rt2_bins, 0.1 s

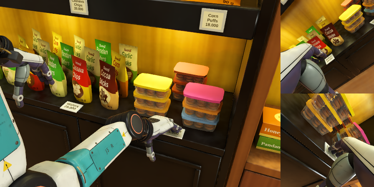R 451 -351 597, 22 -27 -94, 95 -17 27, 93, tips 15 -10 122, 21 105 118, 4 106 122, -13 105 119, -28 102 98. L 309 -43 793, 0 0 -100, -100 0 0, 93, tips 15 10 122, 21 -103 119, 4 -105 123, -13 -106 119, -28 -102 98. Camera -125 -500 1151, 79 30 -54, 36 -93 1

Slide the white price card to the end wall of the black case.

0 127 116 129 128 128 127 0 128 128 128 128 128 128 128 128 128 128 128 128 128 128 128 127 127 128 128 128 128 0 128 128 128 128 128 128 128 128 128 128 128 128 128 128 128
